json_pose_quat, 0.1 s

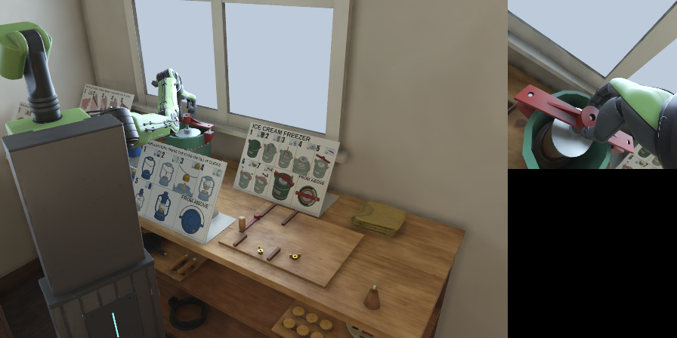R 570 -643 282, 2 0 -100, 29 -96 1, 38, tips 16 19 124, 25 72 125, 7 73 126, -10 43 56. Base. Camera -1040 175 918, 72 -53 -46, -60 -80 -2
{"arm": {"position": [0.570, -0.643, 0.282], "rotation": [0.002, 0.989, 0.146, 0.009], "gripper": 0.038, "thumb": [0.016, 0.019, 0.124], "index": [0.025, 0.072, 0.125], "middle": [0.007, 0.073, 0.126], "ring": [-0.010, 0.043, 0.056]}, "base": [0.000, 0.000, 0.000]}

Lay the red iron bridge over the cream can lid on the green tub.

{"arm": {"position": [0.569, -0.643, 0.283], "rotation": [0.003, 0.989, 0.145, 0.008], "gripper": 0.023, "thumb": [0.019, 0.057, 0.111], "index": [0.022, 0.053, 0.120], "middle": [0.005, 0.053, 0.118]}, "base": [0.000, 0.000, -0.001]}
